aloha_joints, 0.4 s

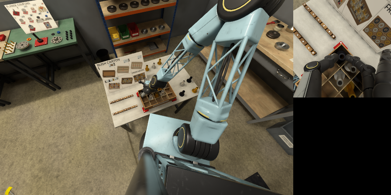R joints 1 40 39 142 11 -16 25, 417 345 98, 13 45 -88, 98 -18 5, 18, tips 0 -22 175, 30 120 161, 0 19 177, -30 127 155. Torso joints 558. Base. Head 13 65. Camera 0 217 887, 42 9 -90, 22 -98 0
[0.013, 0.693, 0.673, 2.486, 0.199, -0.277, 0.431, 0.12, 0.000, -0.022, 0.175, 0.030, 0.120, 0.161, 0.000, 0.019, 0.177, -0.030, 0.127, 0.155, 0.558, 0.000, 0.000, 0.000, 0.221, 1.130]

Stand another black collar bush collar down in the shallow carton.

[0.006, 0.711, 0.664, 2.484, 0.196, -0.295, 0.427, 0.02, 0.000, -0.012, 0.172, 0.030, 0.124, 0.158, 0.000, 0.002, 0.170, -0.030, 0.127, 0.155, 0.558, 0.000, 0.000, 0.000, 0.221, 1.130]
